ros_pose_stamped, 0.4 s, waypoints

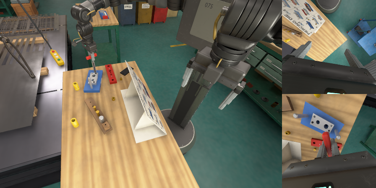R 428 -621 1033, -1 0 -100, -7 -100 0, 15. L 511 132 1340, 0 0 -100, 0 100 0, 110. Base. Camera 845 163 1635, -52 -40 -76, -67 74 6
right_pose: {position: {x: 0.4282, y: -0.6212, z: 1.0335}, orientation: {x: -0.999, y: 0.033, z: 0.003, w: 0.002}}
right_gripper: {position: 0.0151}
left_pose: {position: {x: 0.5107, y: 0.1320, z: 1.3395}, orientation: {x: 0.001, y: -1.000, z: 0.000, w: 0.002}}
left_gripper: {position: 0.1100}
base: {forward: 0.0000, left: 0.0000, turn_left: 0.000}

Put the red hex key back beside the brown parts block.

right_pose: {position: {x: 0.4669, y: -0.5195, z: 1.0585}, orientation: {x: -0.979, y: -0.203, z: 0.002, w: 0.001}}
right_gripper: {position: 0.0000}
left_pose: {position: {x: 0.5105, y: 0.1324, z: 1.3394}, orientation: {x: 0.001, y: -1.000, z: 0.000, w: 0.002}}
